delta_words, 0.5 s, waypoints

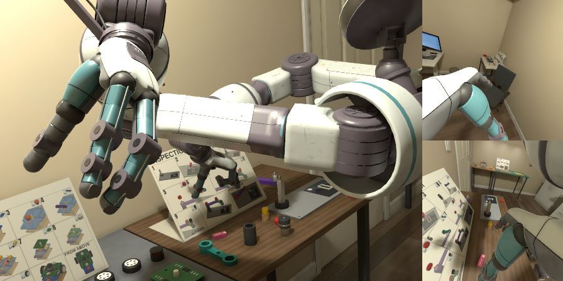R -38 543 1361, -16 95 28, 92 4 40, 85, tips 21 -14 152, 22 129 153, 8 55 93. L -157 137 432, -53 70 -48, -67 0 74, 119, tips 21 14 152, 30 -130 154, 6 -130 154. Base. Camera 720, -3 27 96, 99 10 0

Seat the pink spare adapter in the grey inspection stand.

R up 2 away 5 tipaway 2 ccw 1 tipright 1 close 1t500500500i500500500m500499500 L right 0 tipleft 1t500500500i500500500m500500500 B500500500
